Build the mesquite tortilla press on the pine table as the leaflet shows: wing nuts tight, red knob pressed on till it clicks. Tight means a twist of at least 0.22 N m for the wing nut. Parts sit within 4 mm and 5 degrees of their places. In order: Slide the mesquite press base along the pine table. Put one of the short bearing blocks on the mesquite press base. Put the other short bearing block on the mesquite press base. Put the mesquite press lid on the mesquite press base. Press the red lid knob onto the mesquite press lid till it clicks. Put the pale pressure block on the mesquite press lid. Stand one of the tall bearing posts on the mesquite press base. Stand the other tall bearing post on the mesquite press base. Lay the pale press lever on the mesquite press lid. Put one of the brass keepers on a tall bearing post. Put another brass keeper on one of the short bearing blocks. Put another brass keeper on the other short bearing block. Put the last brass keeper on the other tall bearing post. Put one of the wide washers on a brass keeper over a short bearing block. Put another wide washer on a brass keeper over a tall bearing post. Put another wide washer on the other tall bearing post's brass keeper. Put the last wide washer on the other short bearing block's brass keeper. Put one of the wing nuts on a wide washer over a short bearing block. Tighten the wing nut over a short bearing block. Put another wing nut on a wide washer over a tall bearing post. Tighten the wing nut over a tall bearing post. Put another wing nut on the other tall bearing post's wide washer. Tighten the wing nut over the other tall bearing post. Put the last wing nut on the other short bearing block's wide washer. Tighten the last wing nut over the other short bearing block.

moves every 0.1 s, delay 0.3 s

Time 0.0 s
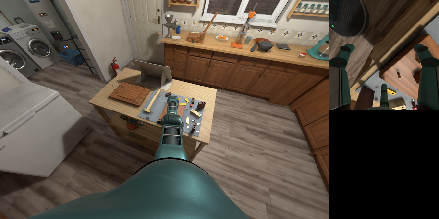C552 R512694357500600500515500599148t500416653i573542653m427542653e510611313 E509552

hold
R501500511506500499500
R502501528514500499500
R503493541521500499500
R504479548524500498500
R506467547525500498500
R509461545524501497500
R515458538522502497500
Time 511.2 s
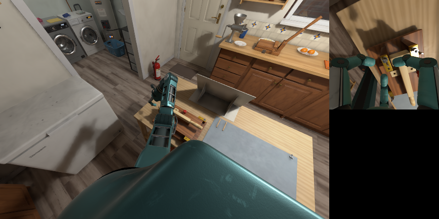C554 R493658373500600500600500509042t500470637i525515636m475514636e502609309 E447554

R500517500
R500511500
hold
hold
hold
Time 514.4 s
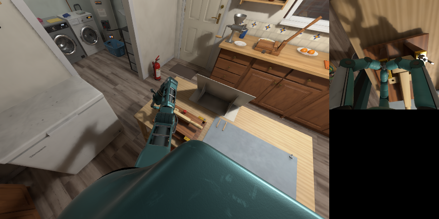C554 R494666372500600500599500515012t500483635i512507636m489507636e502609310 E447554

R501500501500537501500
R501500501500537501500
R501500501500537500500
R501500501500535500500
R501500500500531500500t500513490m518491485
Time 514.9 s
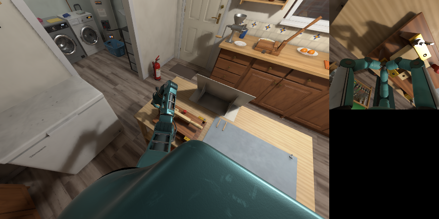C554 R494666372500600500594500466012t500483635i512507636m489506636e502619302 E447554

R501500500500528500500
R501500500500524500500
R501500500500521500500
R501500500500518500500
R501500500500514500500
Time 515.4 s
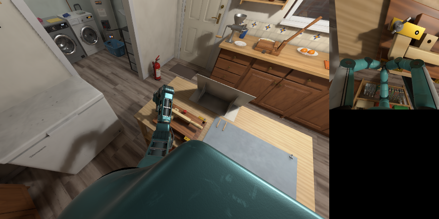C554 R494666372500600500559500419012t500483636i512507636m490506636e498627295 E447554

R501500500500509500500i480488482m518491485
R501500500500505500500i480488481m518492485
Ri480487481m518492485
Ri480487481m518492485
Rt500513489i480487481m518492485
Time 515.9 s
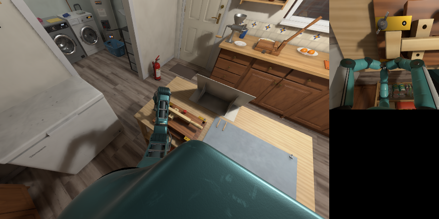C554 R494666373500600500534500406012t500483636i512507636m490506636e496628293 E447554

Ri480487481m518492485
Rt500507495i489493492m510496493
Rt500500501i499500500m501500500
Rt500499500i501500500m499500500
Rt500498500i501501500m498501500
Rt500497499i502501500m498501500
Rt500497500i502501500m497502500
Rt500491500i509505500m491505500
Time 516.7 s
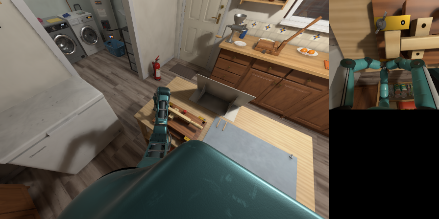C554 R494666373500600500533500405013t500483636i512507637m489506636e496629293 E447554

Rt500486502i511506500m488507501
Rt500488501
Rt500497500m494503500
Rt500503499
Rt500504500
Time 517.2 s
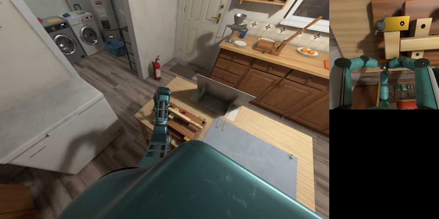C554 R494666373500600500532500405031t500473636i520511637m481511636e496629293 E447554

R500500500500496500500
R500500500500490500500t500501500
R500499499500481500500
R500500499500471500500
R500500500500461500500
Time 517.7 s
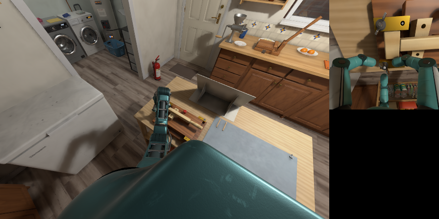C554 R494666373500600500534500406041t500471637i525514637m476514636e496628293 E447554

R500500501500455500500
R500499501500453501500
R500499500500456501500
R501499500500463500500
R500500500500468500500
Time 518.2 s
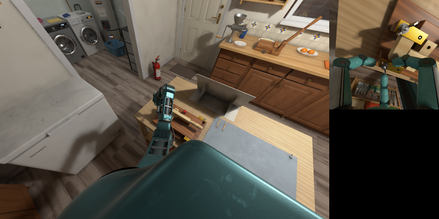C554 R494666372501600500579499438040t500471637i525514637m476514636e500624298 E447554

R500500500500477500500
hold
hold
R500500500499500500500
hold
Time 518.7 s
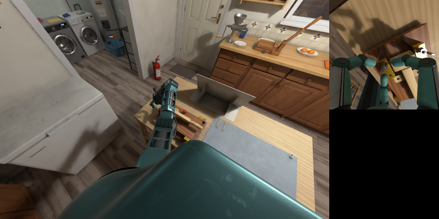C554 R494666372500600500600500497040t500471637i525514637m476514636e502614307 E447554

hold
hold
Rt500505500i495497500m504498500
hold
Rm504498500
Rt500503500i495497500m504498500
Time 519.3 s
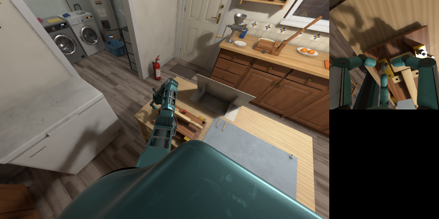C554 R494666373500600500600500499040t500471637i525514637m476514636e502612307 E447554

Rt500503500i495497500m504498500
Rt500503500i495497500m504498501
Rt500504500i495497500m504498501
Rt500504500i495497500m504498500
Rt500504500i495497500m505497500
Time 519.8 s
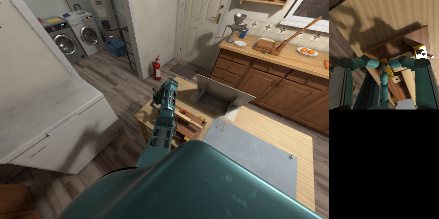C554 R494666373500600500600500499026t500478637i518510637m481511636e502612307 E447554

Rt500504500i495497499m505497499
Rt500504500i494497499m505497500
Rt500505500i494497499m500500499
R498499499t500500499i498499498m501499499
Rt500505495i491495491m509495493
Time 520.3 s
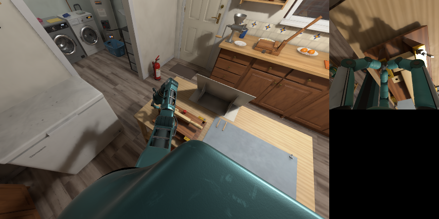C554 R494666373500600500600500499014t500483637i512507638m487508637e502612307 E447554

Rt500511491i483490484m517490487
Rt500515489i478488478m520488481
Rt500514490m520489482
Rt500515490m520488482
Ri479488478
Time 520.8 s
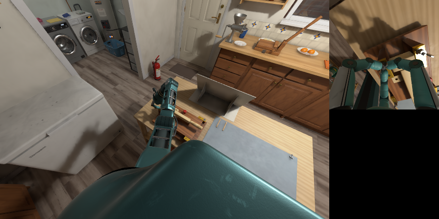C554 R494666372500600499600500499010t500486635i511506638m489507636e502613307 E447554

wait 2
R498499499501507500500
R498499499501515500500
R498499500500523500500
R498499500500527500500
R497499500501527500500
R497499500501525500500
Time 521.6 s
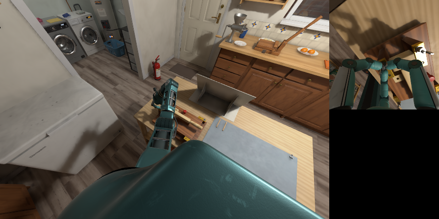C554 R494666372500600500599500490009t500486636i510506638m489506636e502615305 E447554

R497499500501522500500
R497499501500519500500
R497499501500515500500
R497499501501511500500
R497500501501506500500
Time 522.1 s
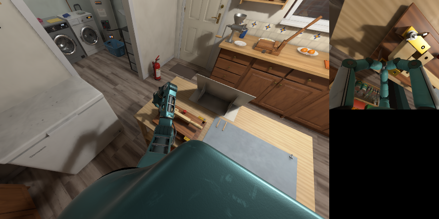C554 R494667372500600500586500450009t500486636i509505638m489506636e500622299 E447554

hold
hold
Rt500508495i489494490m511493491
Rt500500499i499500500m501500500
Rt500499500i501500500m499500500
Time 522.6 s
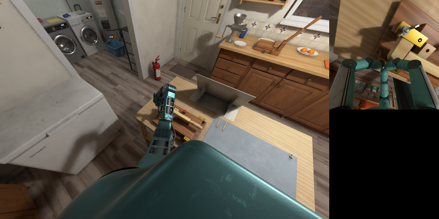C554 R494666372500600500578500437008t500485636i509505637m489506637e500624298 E447554

Rt500498500i502501500m498501500
Rt500497500i502501500m498501500
Rt500497500i503502500m497502500
Rt500492500i510506500m491505500
Ri510506499m488507499
Rt500496500m489506499
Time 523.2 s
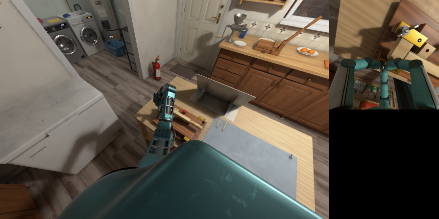C554 R494666372500600500577500437012t500483636i510506637m488507637e500624298 E447554

Rm493504499
Rm500500501
Rm503498501
hold
hold
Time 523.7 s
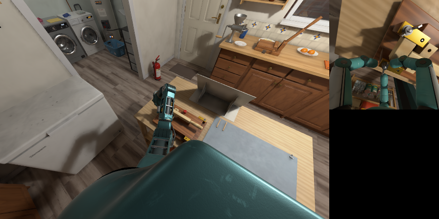C554 R494666372500600500577500437034t500476636i520512637m476514636e500624298 E447554

R500497500
R500492500
R500485500
R500478500
R500472500
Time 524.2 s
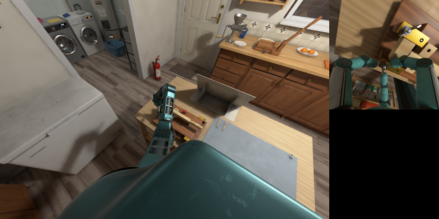C554 R494666372500600500577500437032t500476636i521512637m479512637e500624298 E447554

R500469500
R500475500
R500487500
hold
hold
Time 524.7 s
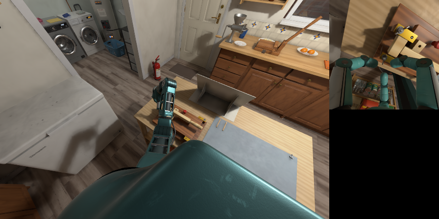C554 R494655372500600500577500437032t500476636i521512637m479512637e500621300 E447554

hold
B496500500
B488500500
B479500500
B470500500
B462500500
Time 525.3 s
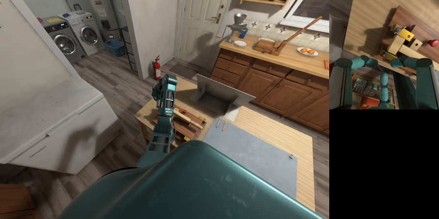C554 R494651372500600500577500437032t500476636i521512637m479512637e501620301 E447554

B454500500
B448500500
B442500500
B437500500
B432500500
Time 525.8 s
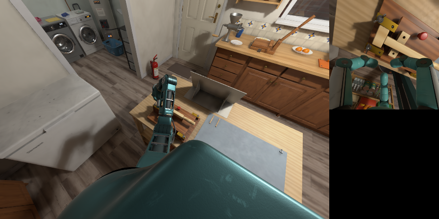C554 R494651372500600500577500437032t500476636i521512637m479512637e501620301 E447554

B428500499
B427500499
B426500499
B426500500
B427500500
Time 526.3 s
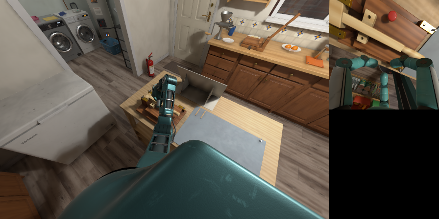C554 R494651372500600500577500437032t500476636i521512637m479512637e501620301 E447554

B430500500
B434500500
B438500500
B443500500
B450500499
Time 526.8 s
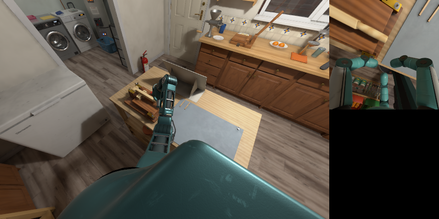C554 R494651373500600500577500437032t500476636i521512637m479512637e500620301 E447554

B456500499
B464500500
B472500500
B481500500
B490500500
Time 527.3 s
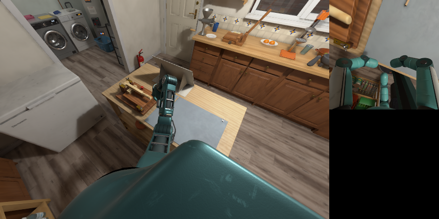C554 R494651373499600500577501437032t500476636i521512637m479512637e500620302 E447554

B498500498
B501500491
B501500480
B500500469
R503499499500501500500 B500500460
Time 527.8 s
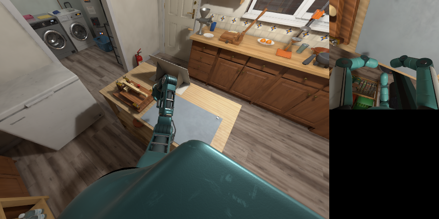C554 R494651373499600500577501437032t500476636i521512637m479512637e500620302 E447554

B500500451
B500500443
R500501500 B500500436
B500500430
R501500500 B500500424
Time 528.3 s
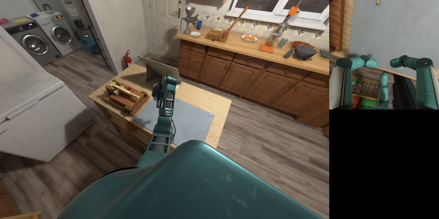C554 R494651373500600500577500436032t500476636i521512637m479512637e500620301 E447554

B500500420
B500500418
B500500416
B500500414
B500500415
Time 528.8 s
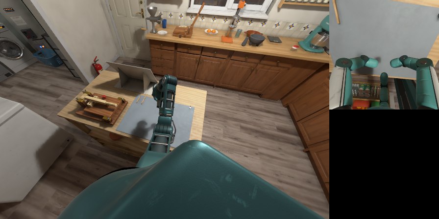C554 R495651372500600500577500436032t500476636i521512637m479512637e501620301 E447554

B500500418
B500500420
B500500425
B500500431
B500500438
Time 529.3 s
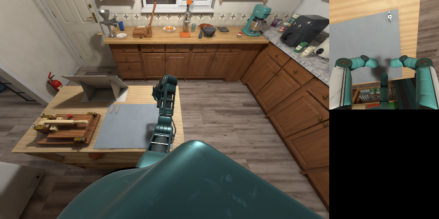C554 R495651372500600500577500436032t500476636i521512637m479512637e501620301 E447554

B500500444
B500500453
R499500500 B500500463
B500500472
B500500481
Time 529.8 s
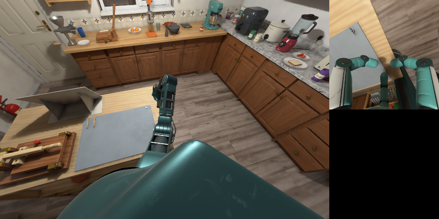C554 R495651372500600500577500436032t500476636i521512637m479512637e501620301 E447554

hold
R498500499
hold
R499500500
hold
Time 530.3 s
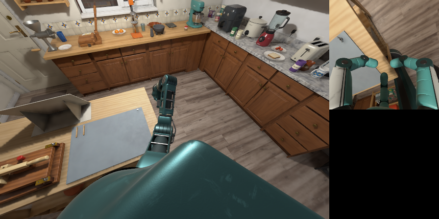C554 R494651373500600500577500436032t500476636i521512637m479512637e500620301 E447554

hold
hold
E506500
E526500
E557500
E591500
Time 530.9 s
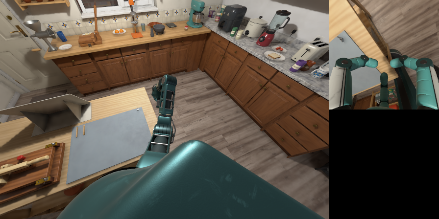C554 R494651372500600500577500436032t500476636i521512637m479512637e500620301 E447554

E621500
E642500
E650500
E644500
E625500
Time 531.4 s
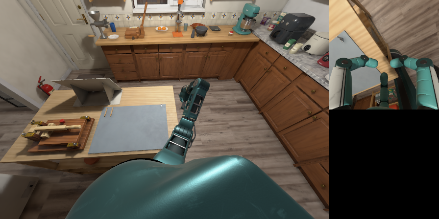C554 R548651365500600500547500412032t500476636i521512637m479512637e527620297 E469554

E595500
E558500
hold
hold
hold
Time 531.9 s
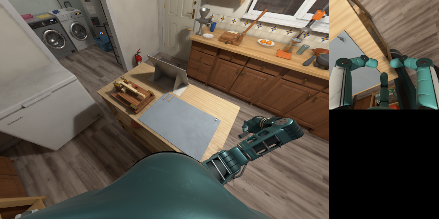C554 R622651308500600500482500402032t500476636i521512637m479512637e563620268 E507554

hold
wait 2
R500481503t500502500i499499500m502499500
R500461508t500502499i496498498m504498498
R500448519500498500500t500501500i499499500m501499500
R499448531t500502499i496498498m504498498
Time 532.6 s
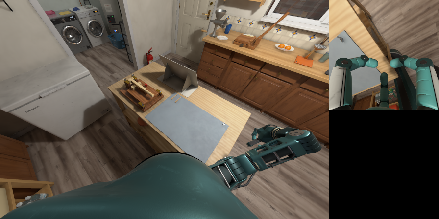C554 R626651301500600500476500403032t500476636i521512637m479512637e565620264 E511554

R498454544500497500500t500500501i501500501m499500501
R497463552500496500500
R495472557500496500500
R493478560500496500500
R490484562500496500500
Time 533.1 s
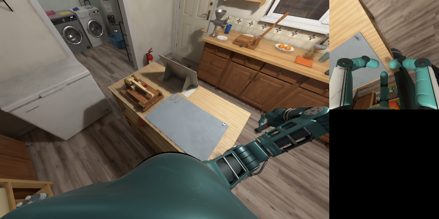C554 R626628313500600500479500402025t500478636i518510635m482510635e572607273 E511554

R488488561500496499500
R488493552501497499500
R490496541501498499500
R495499523
hold
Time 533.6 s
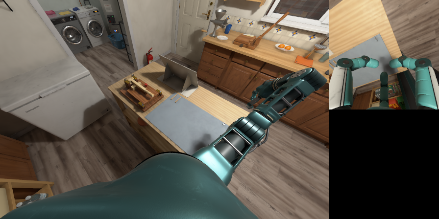C554 R622618343499600499486499401028t500477637i519511636m481511637e571588291 E511554

hold
hold
hold
hold
R499501500
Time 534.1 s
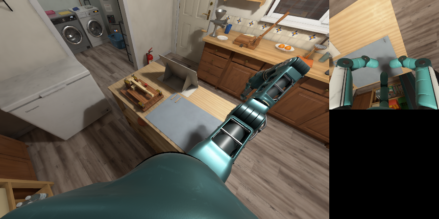C554 R619617355500600500488500401028t500477637i519511636m481511637e569581297 E511554

R500504500e500504500
R500509500e501508500
R500514500e501513500
R500518500e500518500
R500523500e500522499
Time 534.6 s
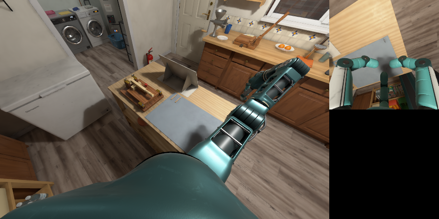C554 R619617354500600500488500401028t500477637i519511636m481511637e569581297 E511554

R500524500e500522499
R500522500e500520500
R500518500e500518500
R500517500e501518500
R500520500e500520500
